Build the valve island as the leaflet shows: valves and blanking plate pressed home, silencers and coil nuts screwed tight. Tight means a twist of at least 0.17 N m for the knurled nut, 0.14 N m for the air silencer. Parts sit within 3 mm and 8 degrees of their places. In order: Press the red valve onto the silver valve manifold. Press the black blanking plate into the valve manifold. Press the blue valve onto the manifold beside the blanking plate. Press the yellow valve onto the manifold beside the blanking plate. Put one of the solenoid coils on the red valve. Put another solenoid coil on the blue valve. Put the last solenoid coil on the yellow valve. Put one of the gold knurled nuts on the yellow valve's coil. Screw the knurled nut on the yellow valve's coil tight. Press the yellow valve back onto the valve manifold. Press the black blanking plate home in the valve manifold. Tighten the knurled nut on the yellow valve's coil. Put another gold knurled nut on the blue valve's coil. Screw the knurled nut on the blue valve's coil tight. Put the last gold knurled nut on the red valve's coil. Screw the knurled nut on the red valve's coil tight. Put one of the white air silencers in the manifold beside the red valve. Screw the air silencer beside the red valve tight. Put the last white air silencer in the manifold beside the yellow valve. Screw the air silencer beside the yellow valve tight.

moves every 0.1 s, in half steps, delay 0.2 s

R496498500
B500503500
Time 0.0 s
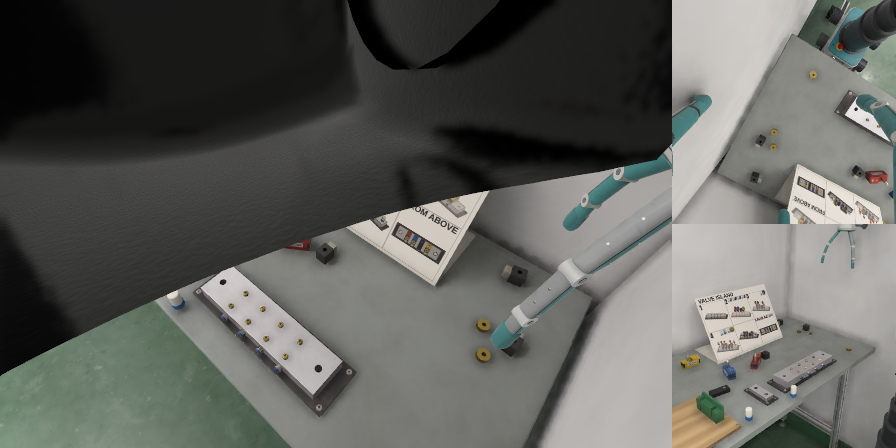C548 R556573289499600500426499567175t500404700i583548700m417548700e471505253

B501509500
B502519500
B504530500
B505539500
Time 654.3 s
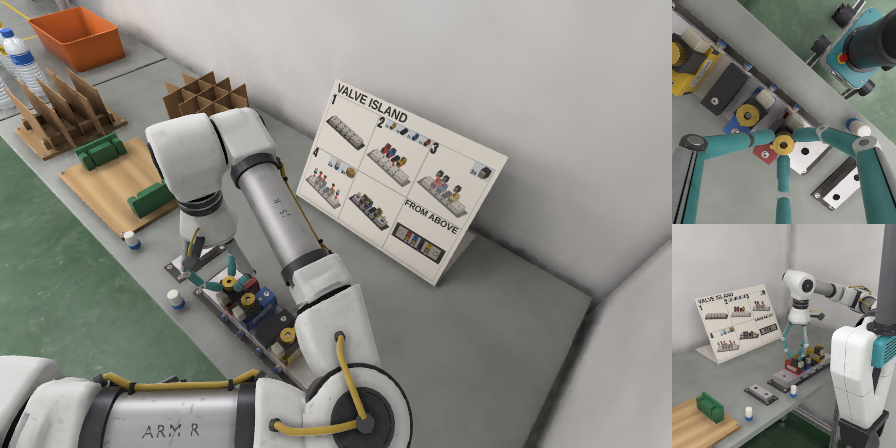C548 R454648343499600501415499553026t500480699i517509700m483509700e503603275

hold
hold
hold
Ri499500500
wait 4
R498498500500486500500
R498498500500462500500
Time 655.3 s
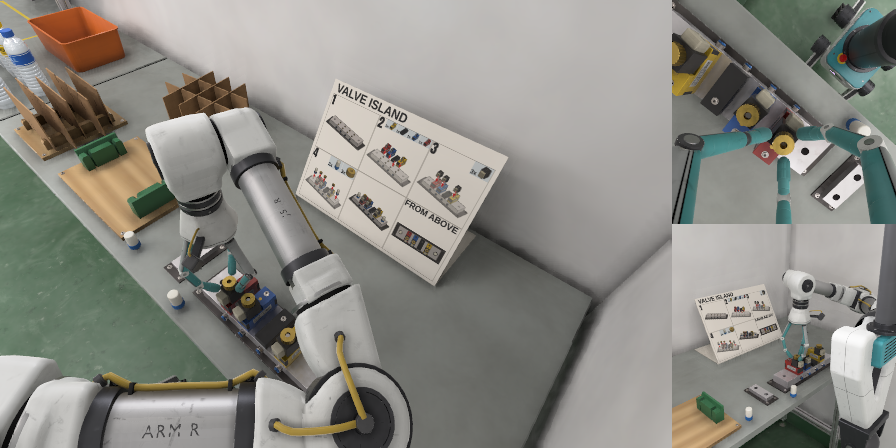C548 R454648343499600501415499553032t500478699i520512700m480511700e503603275

R498498500500440500500
R496498500500428500500
R496498500500424498500
R496496500500424498500
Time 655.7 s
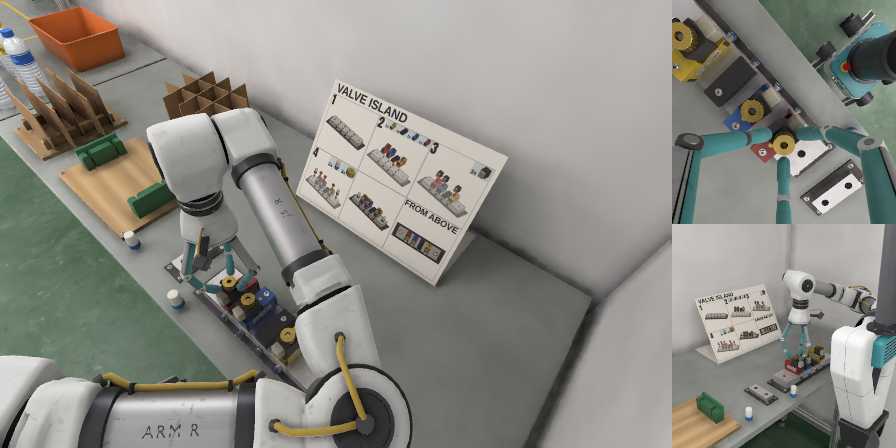C548 R454648343499600500405499531032t500478699i520512700m480511700e503603275

R496496500500426500500
R496496500500426500500
R496498498500426500500
R498498500500424498500
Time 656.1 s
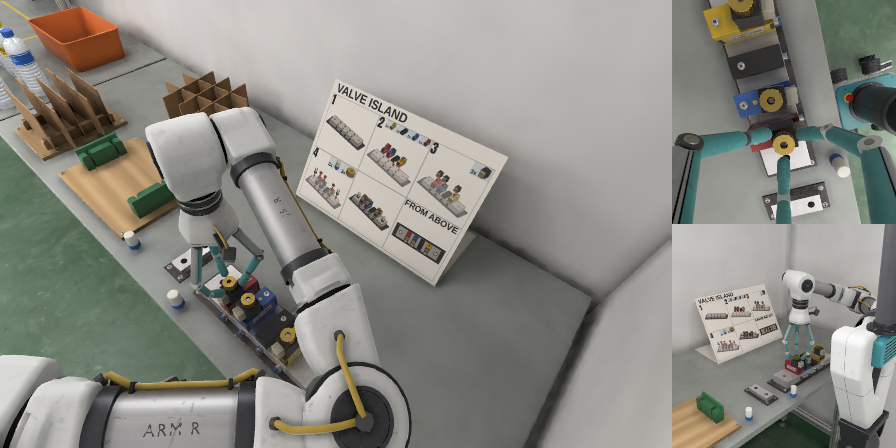C548 R454648343499600500401499484032t500478699i520512700m480511700e503604276

R498498500500424498500
R498498500500424500500
R498498500500426500500
R496498500500426500500
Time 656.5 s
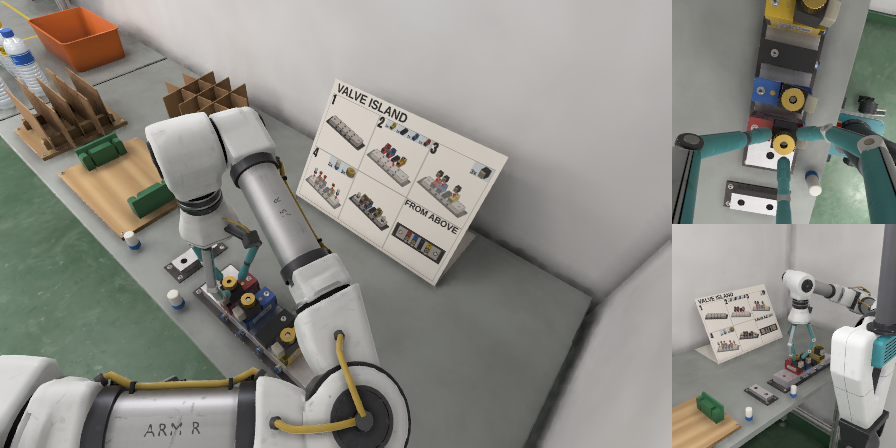C548 R455648343500600500419500442032t500478699i520512700m480511700e503604276

R496498500500426500500
R496498500500424500500
R498498498500424498500
R498498498500424498500
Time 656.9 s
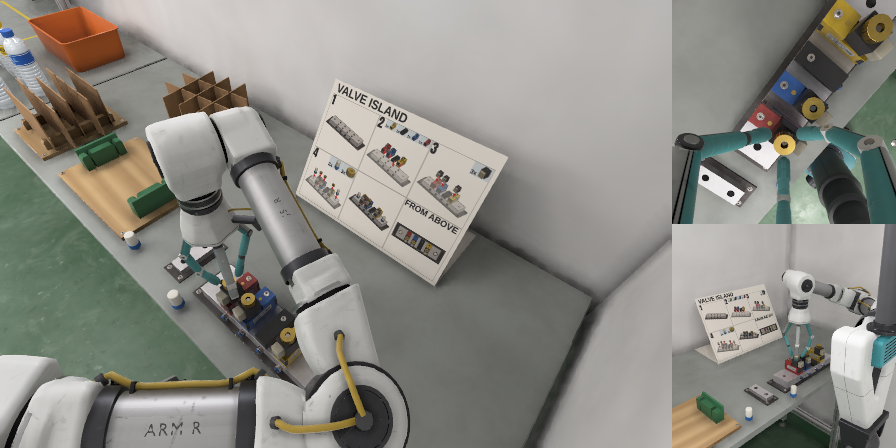C548 R455648343500600499453499412032t500478699i520512700m480511700e503605276

R496498500500426500500
R496498500500426500500
R496498500500426500500
R496498500500424500500
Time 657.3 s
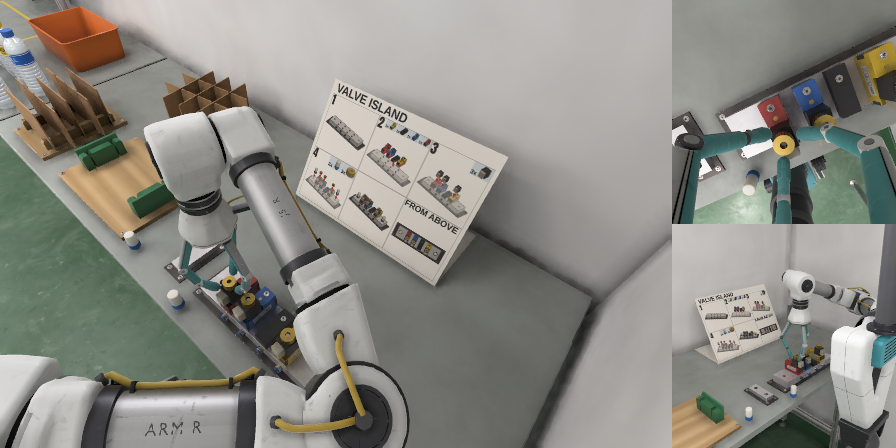C548 R455648343500600499498499400032t500478699i520512700m480511700e503605277

R496498500500424500500
R498498500500424500500
R498498500500426498500
R498498500500426498500
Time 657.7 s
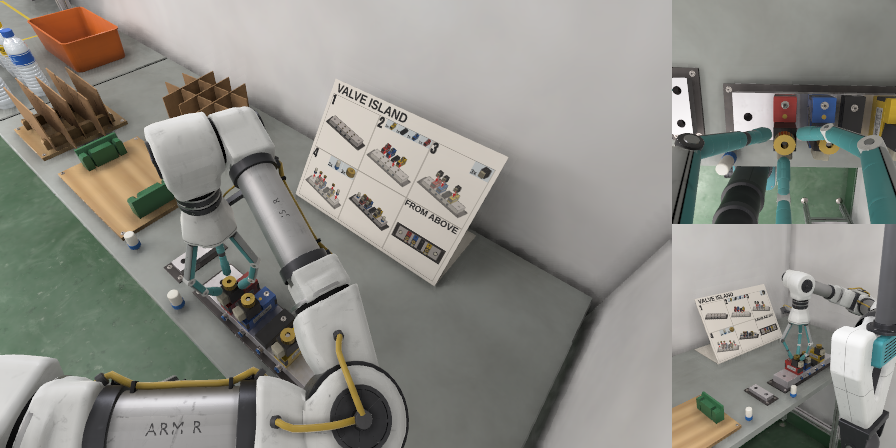C548 R455648344500600499543499410032t500478699i520512700m480511700e503605277

R496498500500424500500
R496496500500438500500
R496496498500464500500
hold
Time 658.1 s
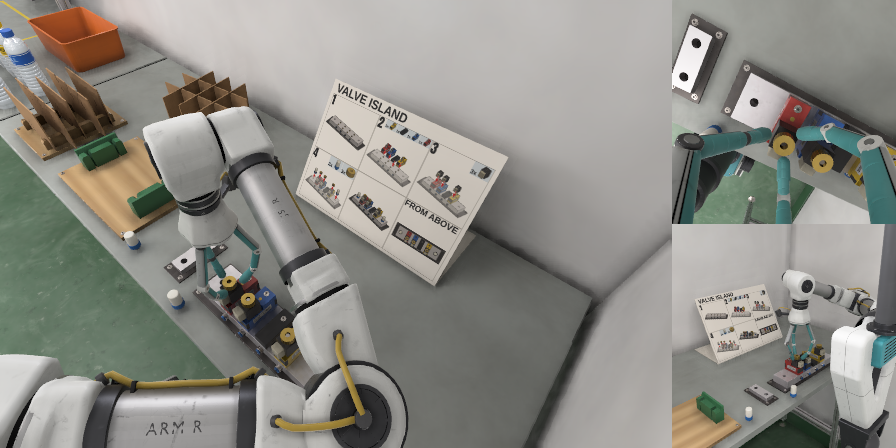C548 R455648344501600500579499439032t500478699i520512700m480511700e502606277

hold
R498498500
R498498500500500500500
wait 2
Rt500502501i497498500m503499500
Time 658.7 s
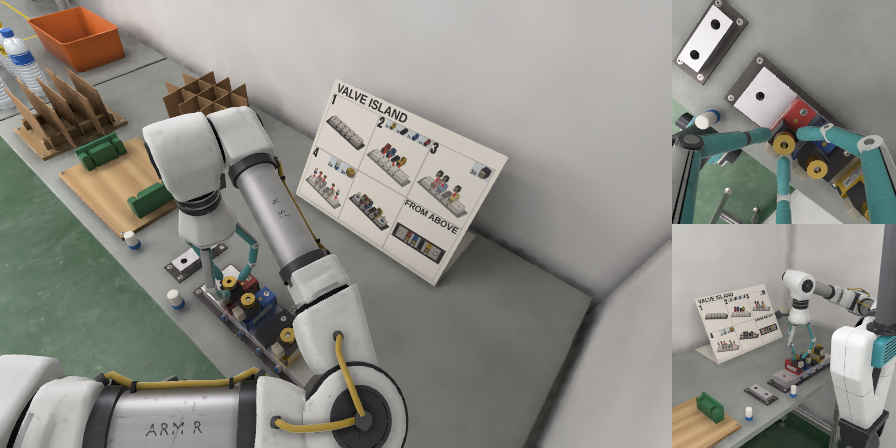C548 R455648344501600500585499447032t500478699i520512700m480511700e503606277

Rt500504501i495497500m505497500
Rt500504500i495497499
Rt500506500i495497500m505497500
Rt500506500i495497500m505497500
Rt500501499i498499499m502499499
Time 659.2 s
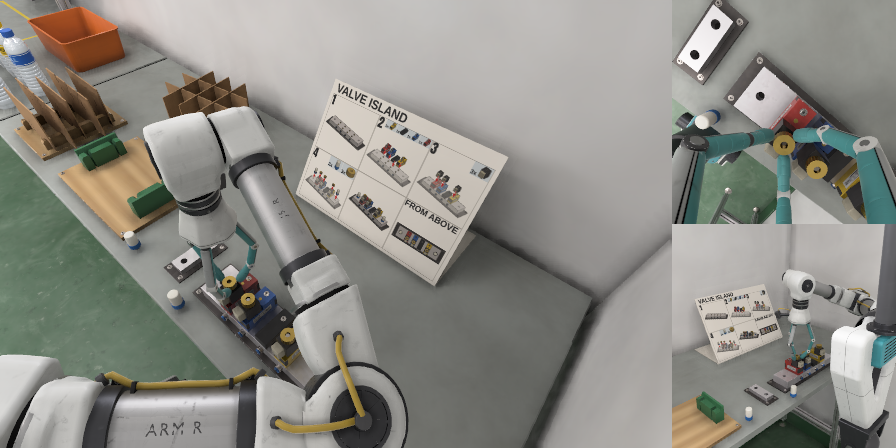C548 R455648344501600500585499447023t500482700i515509700m484509700e503606277

Rt500504498i493496497m507496497
Rt500508497i489493495m512493495
hold
R496498500
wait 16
R496498500500518500500
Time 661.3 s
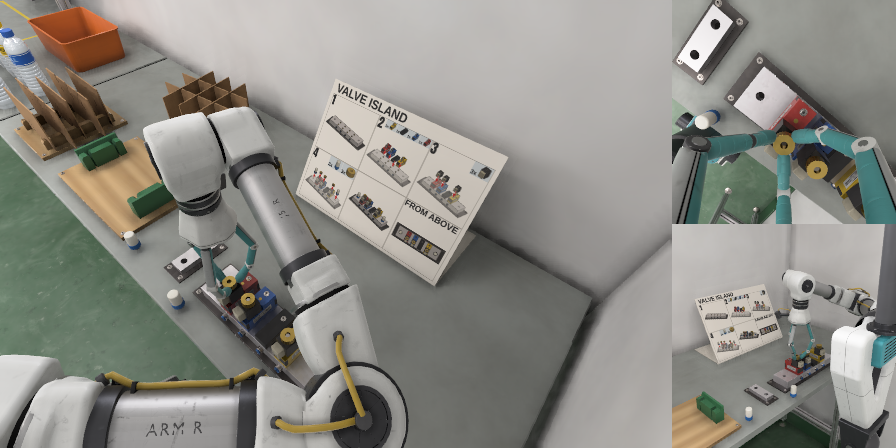C548 R455648344501600500585499447020t500484699i514508699m486508700e503606277

R496498500500550500500
R496498500500578500500
R498498500500592500500
R498498500500596500500
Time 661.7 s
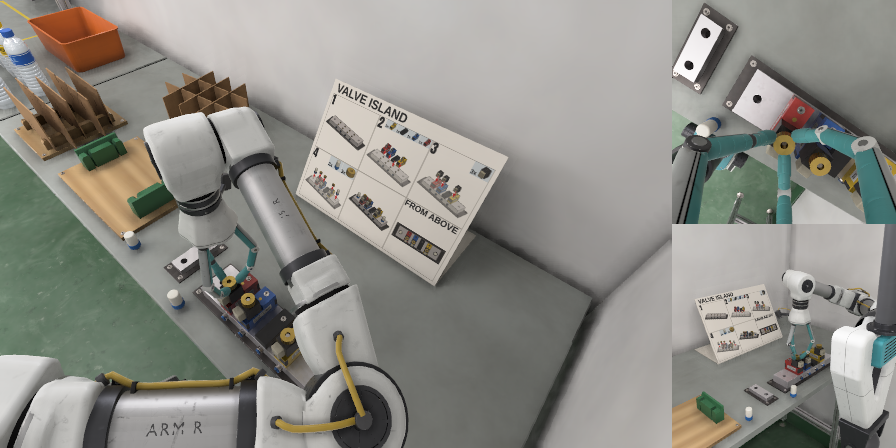C548 R455648344501600500570499428020t500484699i515508699m486509700e502606277

R498498500500596500500
R496498500500598500500
R496498500500598500500i488495496m510492496
R496498500500598500500
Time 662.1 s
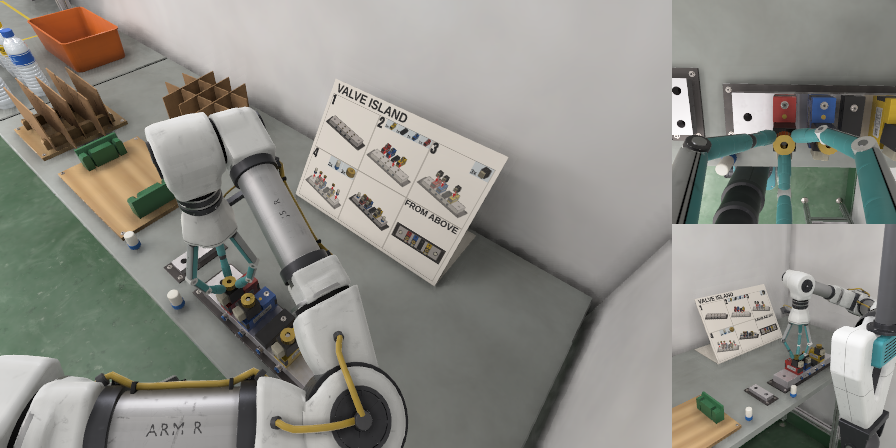C548 R455648343500600499518499402020t500484699i515508699m486508700e502606277

R496498500500596498500
R496498500500596498500
R496496500500596500500
R498496500500598500500
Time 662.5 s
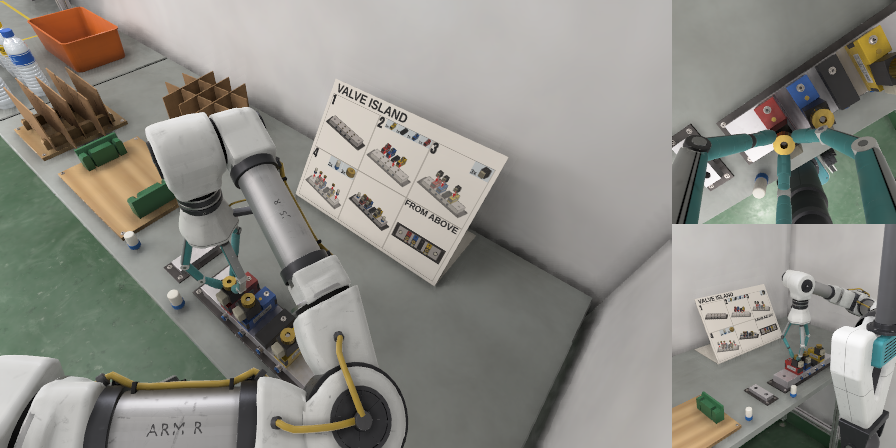C548 R455648343500600499459499409020t500484699i514508699m486508700e502606277

R498498500500598500500
R496498500500598500500
R496498500500596500500
R496496500500596500500
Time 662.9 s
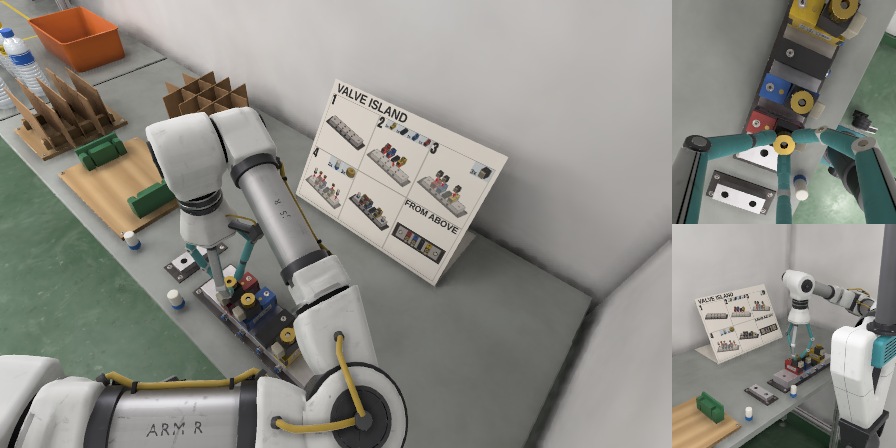C548 R455648343500600499415499448020t500484699i514508699m486508700e502606277

R496496500500596500500
R496496500500598500500
R498498500500598500500
R496498500500598500500
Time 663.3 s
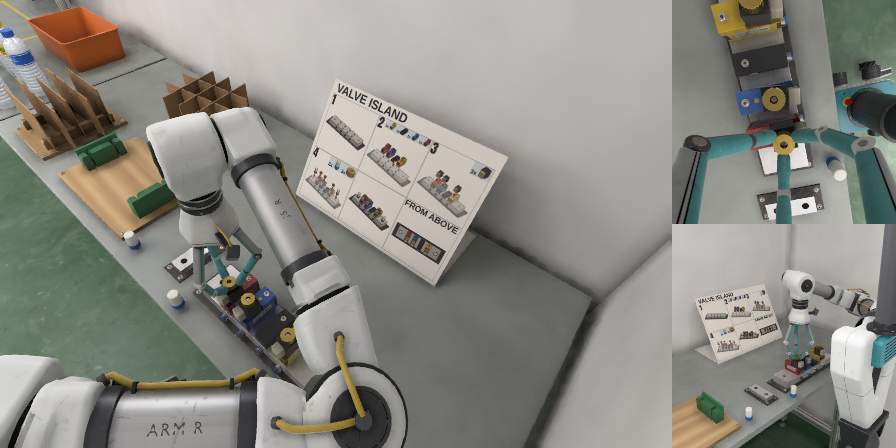C548 R454648343499600500400499504020t500484699i514508699m486508700e502606277

R496498500500580500500
R496496500500548500500
hold
hold
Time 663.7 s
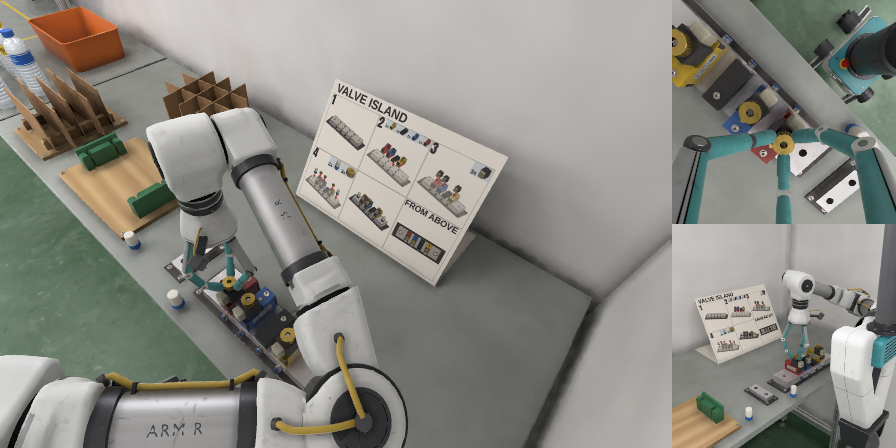C548 R454648343499600500414499551020t500484699i514508699m486508700e502606277

hold
R496498500t500506498i491497497m508495497
Rt500502499i497499499m503498499
Rt500499500i501500500m499500500
Rt500499500i501501500m499501500
Rt500498500i502501500m498501500
Rt500498500i502502500m498501500
Rt500496500i504502500m496503500
Ri503502500
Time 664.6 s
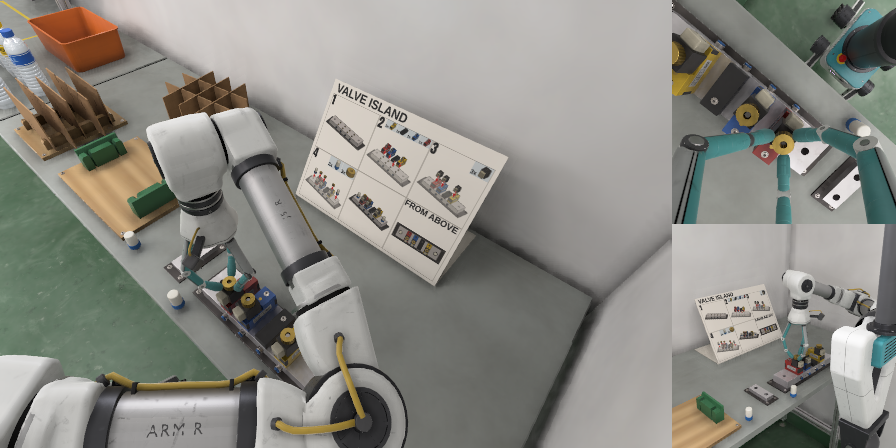C548 R454648343499600500415499553026t500480699i517509700m484509700e502606277

hold
hold
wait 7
R498498500500486500500
R498498500500462500500
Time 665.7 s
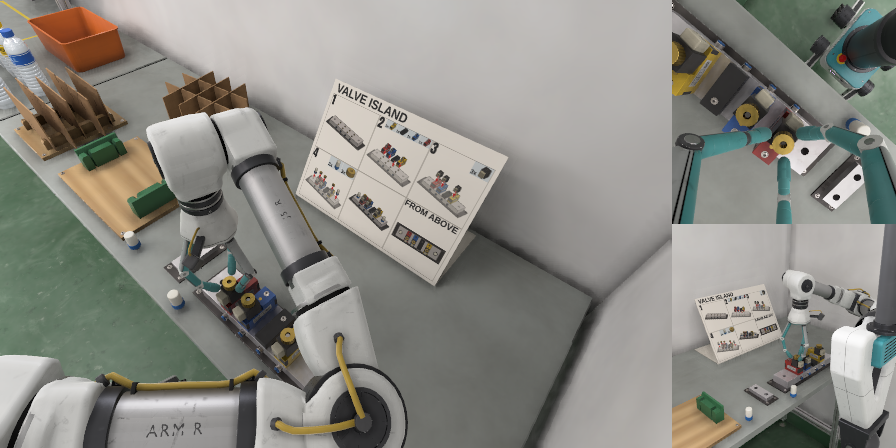C548 R454648343499600500415499553033t500477700i520511700m480511700e502606277

R498498498500440500500
R498498498500428498500
R496498500500424498500
R496496500500424500500
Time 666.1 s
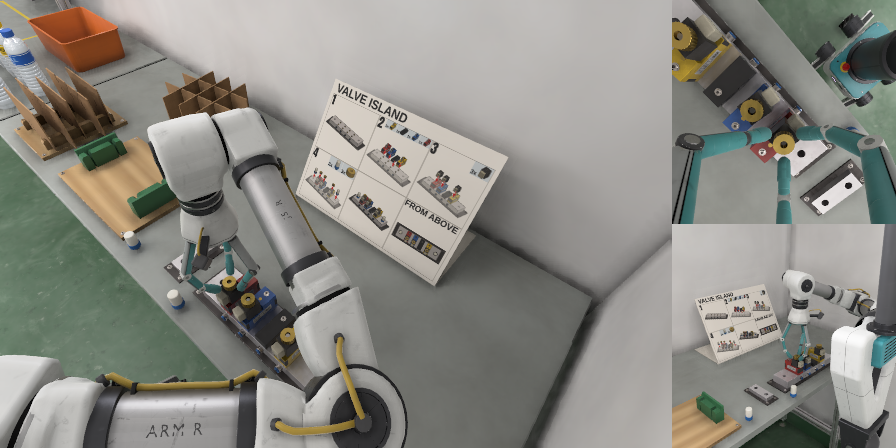C548 R454648343499600500405499531033t500477700i520511700m480511700e502607276

R496496500500426500500
R498498500500426500500
R496498500500426498500
R496498500500424498500
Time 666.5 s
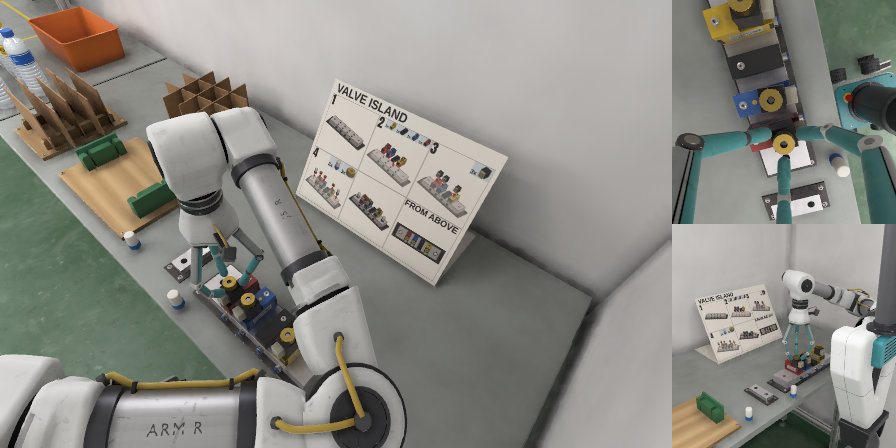C548 R454648343499600500401499485033t500477700i520511700m480511700e502607277

R496498500500424500500
R498498500500424500500
R498498498500426500500
R498498498500426498500
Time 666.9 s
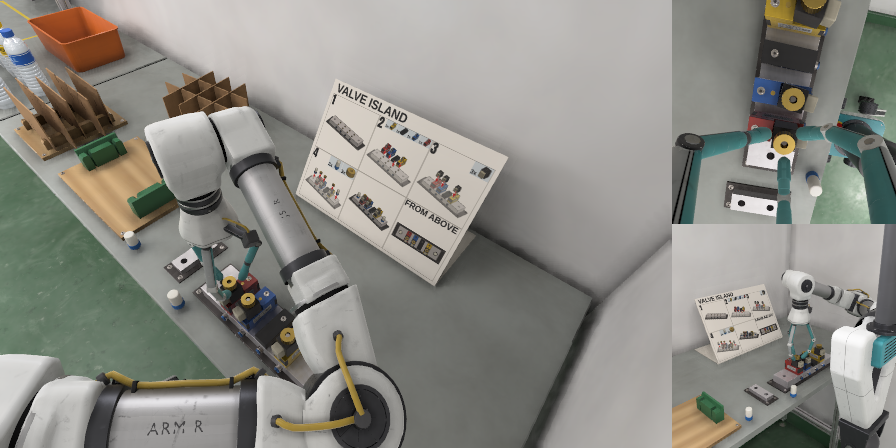C548 R454648343500600499419499442033t500477700i520511700m480511700e502607277

R496498498500426500500
R496498500500424500500
R496498500500424500500
R496498500500424500500
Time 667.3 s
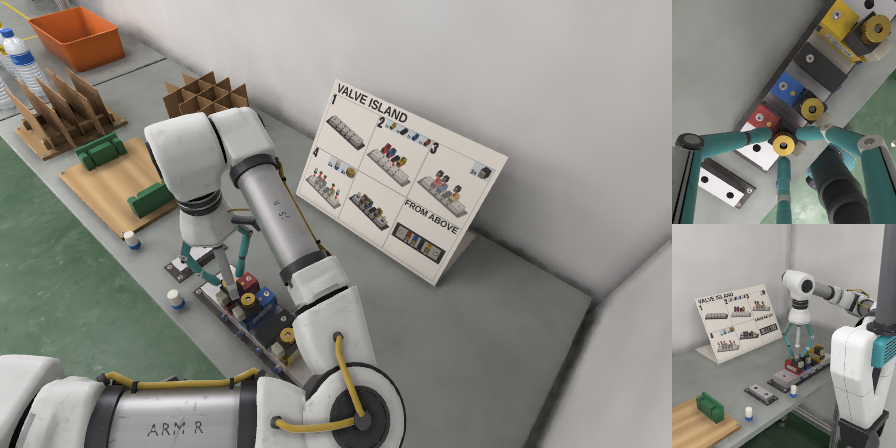C548 R455648343500600499453499412033t500477700i520511700m480511700e502607277

R496496500500424500500
R496496500500426500500
R496498500500426498500
R496498500500426498500
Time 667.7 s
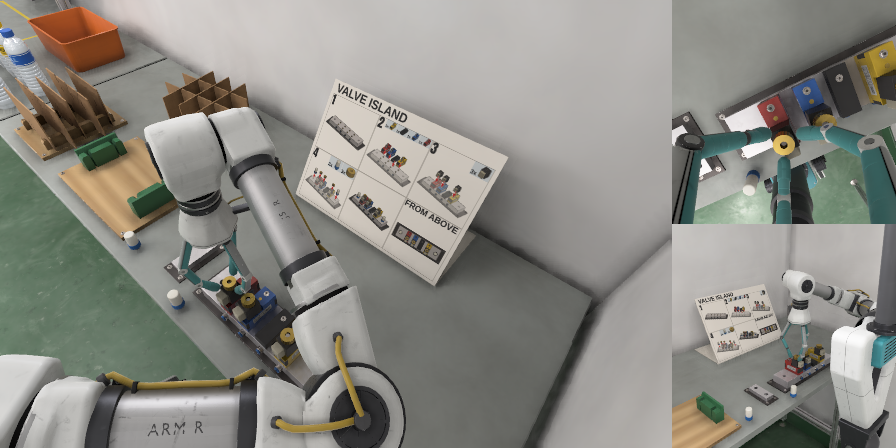C548 R455648343500600499498499400033t500477700i520511700m480511700e502607277

R496498500500424500500
R498498500500424500500
R498498500500424500500
R498498500500426500500
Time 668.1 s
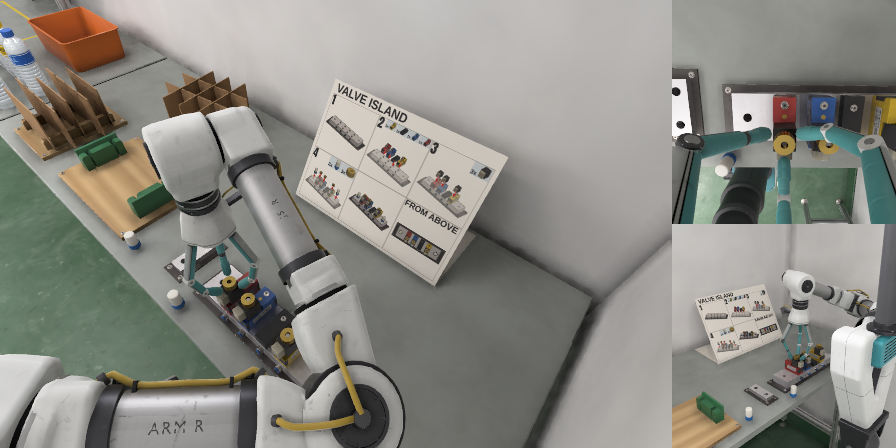C548 R455648344501600500543499410033t500477700i520511700m480511700e502608278

R496498500500426500500
R496498498500438500500
hold
R498498498500486500500
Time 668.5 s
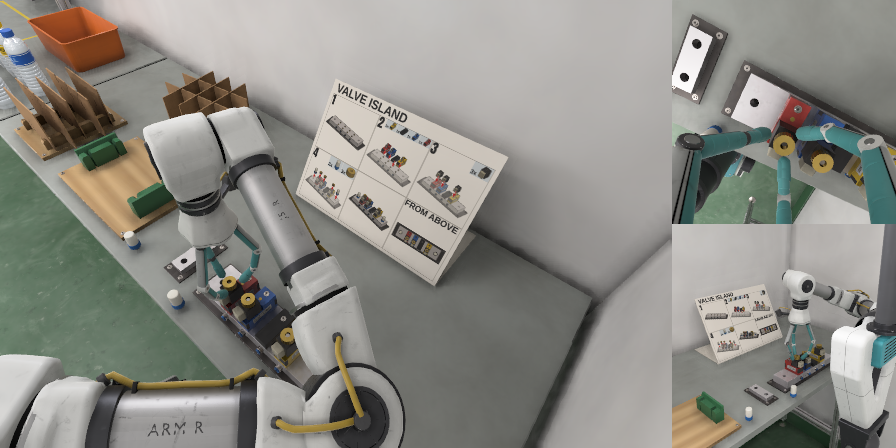C548 R455648344501600500579499438033t500477700i520511700m480511700e502608277

R498498500
hold
hold
hold
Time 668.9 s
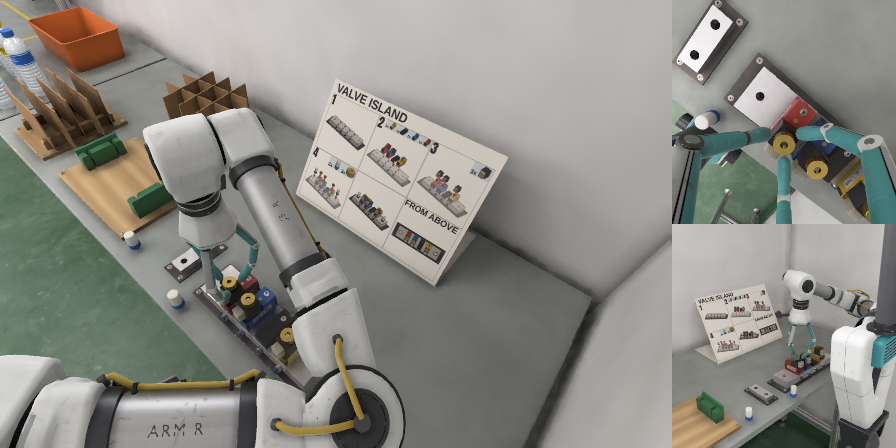C548 R455648344501600500585499447033t500477700i520511700m480511700e502608277

hold
Rt500505500i495497500m505497500
hold
Rt500505500i495497500m505497500
Rt500505500i495497500m505497500
Rt500501500i499500500m501499500
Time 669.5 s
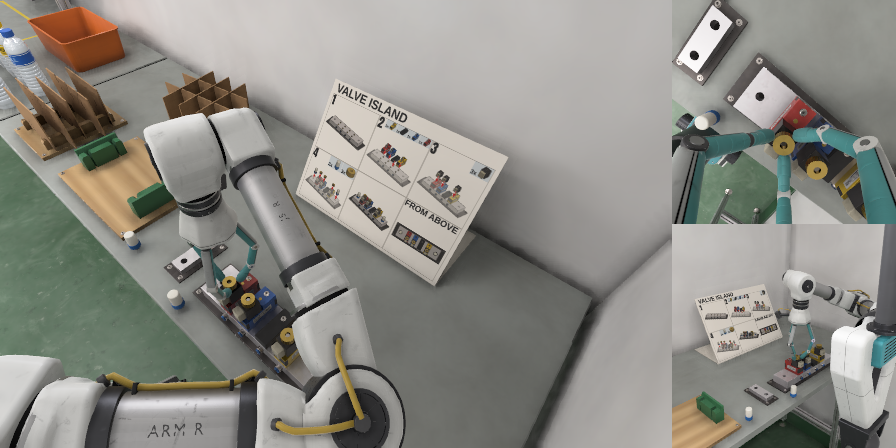C548 R455648344501600500585499447022t500482700i515508700m485509700e502608277

R496498500t500504499i494497498m506497498
Rt500508497i489494495m511494495
Rm512493495
Ri489494496
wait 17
R496496500500518500500
R496496500500548500500
R496496500500578500500
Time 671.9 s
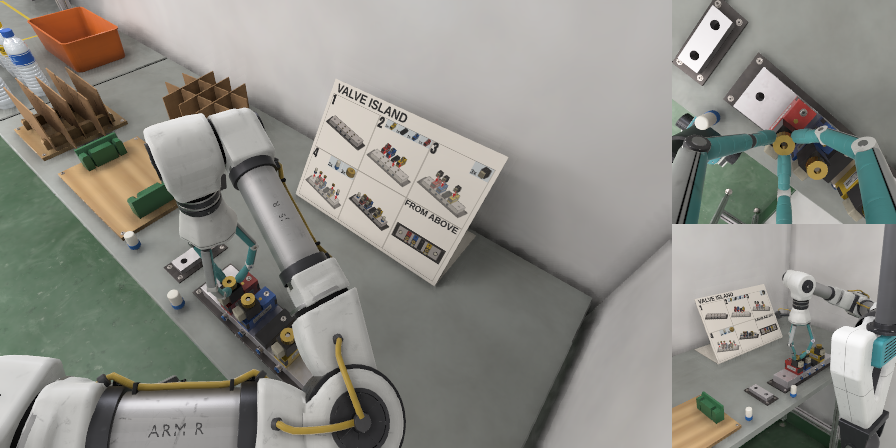C548 R455648344501600500584499446020t500484699i514508699m486508700e502608277

R496496500500592498500
R496496500500596498500
R496496500500596500500
R496498500500598500500
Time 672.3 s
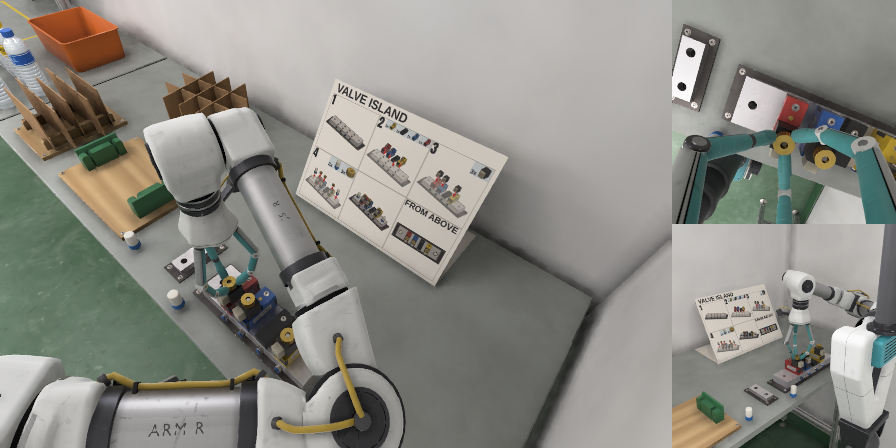C548 R455648344501600500552499415020t500484699i514508699m486509700e502608278

R498498500500598500500
R496496500500598500500i488495496m509492496
R496496500500598500500
R496496500500596500500
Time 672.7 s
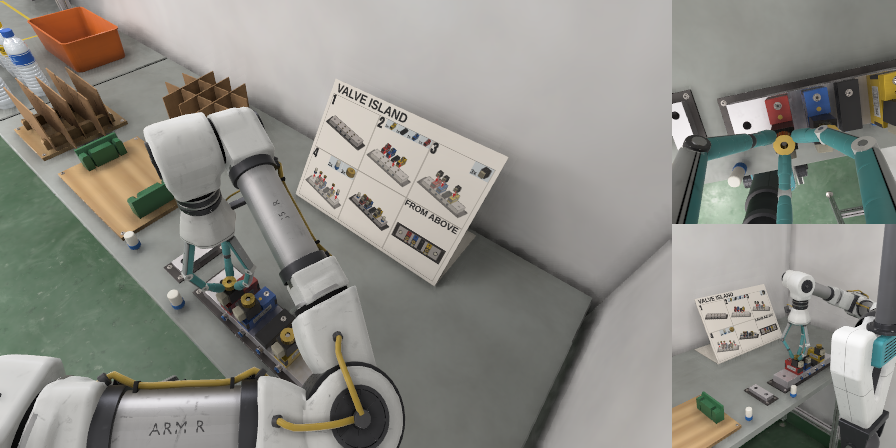C548 R455648343501600499495499400020t500484699i515508700m486509699e502608278

R496496500500596500500
R496496500500596500500
R498496500500598500500
R498496500500598500500
